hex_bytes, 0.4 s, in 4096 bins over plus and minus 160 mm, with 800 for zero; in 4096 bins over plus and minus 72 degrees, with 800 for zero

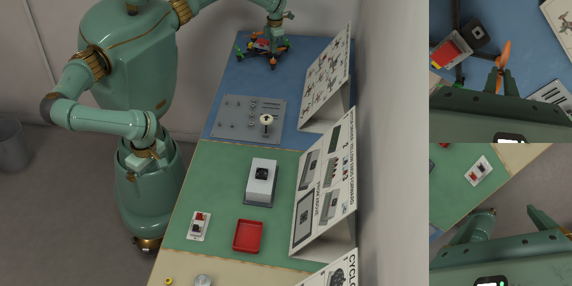R -224 939 857, 0 100 0, -60 0 -80, 110. L 213 1045 1713, 0 100 0, 30 0 -95, 15. Base. Camera 2006, -3 68 73, 100 4 0

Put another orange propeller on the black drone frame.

8008008008008008000008157F08E37F47FC7FDEA0800800800
